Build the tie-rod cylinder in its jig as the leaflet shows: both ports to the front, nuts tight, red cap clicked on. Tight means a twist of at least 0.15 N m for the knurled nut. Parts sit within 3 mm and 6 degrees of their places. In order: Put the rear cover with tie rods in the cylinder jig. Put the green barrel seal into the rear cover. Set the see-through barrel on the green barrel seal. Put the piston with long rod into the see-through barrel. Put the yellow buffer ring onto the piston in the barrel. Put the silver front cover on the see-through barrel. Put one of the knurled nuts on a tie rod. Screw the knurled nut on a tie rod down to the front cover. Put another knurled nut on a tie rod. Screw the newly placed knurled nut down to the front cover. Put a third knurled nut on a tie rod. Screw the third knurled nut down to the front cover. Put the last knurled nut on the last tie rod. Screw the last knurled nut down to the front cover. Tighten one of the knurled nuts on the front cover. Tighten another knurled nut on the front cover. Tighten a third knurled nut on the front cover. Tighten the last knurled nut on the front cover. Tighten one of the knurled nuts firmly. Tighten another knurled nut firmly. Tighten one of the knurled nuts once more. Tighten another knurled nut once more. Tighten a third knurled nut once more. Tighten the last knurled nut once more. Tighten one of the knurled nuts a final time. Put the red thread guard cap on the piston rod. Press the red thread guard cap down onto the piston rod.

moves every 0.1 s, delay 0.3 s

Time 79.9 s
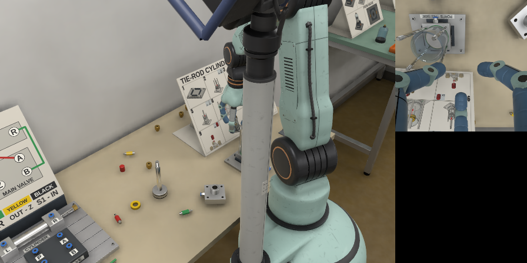C537 R522689496500600500404500474045t500469647i526515646m474515647e547564441

R453502474t500503499i497498499m504497499
R452503474t500499501i501501501m499501501
R453503473t500499501i500500501
R454502473
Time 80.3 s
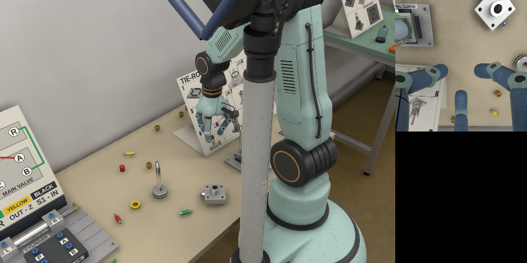C537 R502690485501600500404501474038t500473646i524514646m477513646e542564440

R455502474
R456502475
R460502477
R466502480
